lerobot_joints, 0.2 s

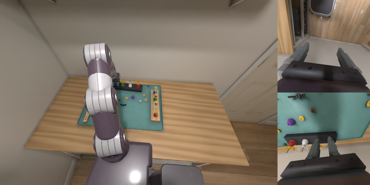R joints 76 36 17 91 -6 23 15, 171 -663 932, 2 -25 -97, 100 7 0, 29. L joints -16 4 25 97 0 54 16, 404 88 1074, 0 0 -100, 0 100 0, 94. Torso joints 725. Base. Head -86 52. Camera -53 -77 1594, 4 -61 -79, -100 -7 0
{"right_j1.pos": 75.8, "right_j2.pos": 36.0, "right_j3.pos": 16.6, "right_j4.pos": 90.7, "right_j5.pos": -5.9, "right_j6.pos": 22.5, "right_j7.pos": 15.4, "right_grip.pos": 31, "left_j1.pos": -16.2, "left_j2.pos": 4.2, "left_j3.pos": 24.6, "left_j4.pos": 97.2, "left_j5.pos": 0.0, "left_j6.pos": 54.1, "left_j7.pos": 16.2, "left_grip.pos": 100, "t1.pos": 725.1, "forward.pos": 0.0, "left.pos": 0.0, "turn_left.pos": 0.0, "pan.pos": -85.9, "tilt.pos": 52.1}

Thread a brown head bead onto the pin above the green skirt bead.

{"right_j1.pos": 77.2, "right_j2.pos": 31.6, "right_j3.pos": 19.8, "right_j4.pos": 97.7, "right_j5.pos": -3.2, "right_j6.pos": 17.0, "right_j7.pos": 8.0, "right_grip.pos": 31, "left_j1.pos": -16.2, "left_j2.pos": 4.1, "left_j3.pos": 24.7, "left_j4.pos": 97.2, "left_j5.pos": 0.0, "left_j6.pos": 54.1, "left_j7.pos": 16.1, "left_grip.pos": 100, "t1.pos": 725.1, "forward.pos": 0.0, "left.pos": 0.1, "turn_left.pos": 0.0, "pan.pos": -85.8, "tilt.pos": 52.1}
